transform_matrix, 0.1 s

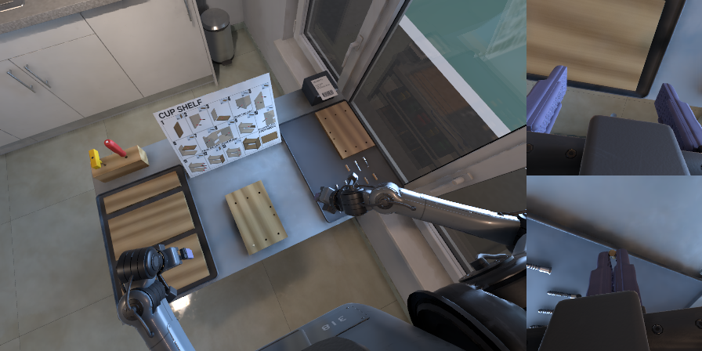R 306 -292 80, 35 11 -93, 67 66 33, 6. L 300 242 150, 0 0 -100, 0 -100 0, 94. Base. Camera 209 -21 902, 30 -13 -94, -40 -92 0
right matrix: -0.654 0.671 0.351 0.306 0.740 0.662 0.113 -0.292 -0.156 0.334 -0.930 0.080; gripper: 0.006
left matrix: 1.000 0.000 0.000 0.300 0.000 -1.000 0.001 0.242 0.000 -0.001 -1.000 0.150; gripper: 0.094
base: 0.000 0.000 0.000

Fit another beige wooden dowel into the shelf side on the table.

right matrix: -0.602 0.748 0.281 0.297 0.798 0.578 0.169 -0.269 -0.036 0.326 -0.945 0.081; gripper: 0.005
left matrix: 1.000 0.000 0.000 0.300 0.000 -1.000 0.000 0.242 0.000 0.000 -1.000 0.150
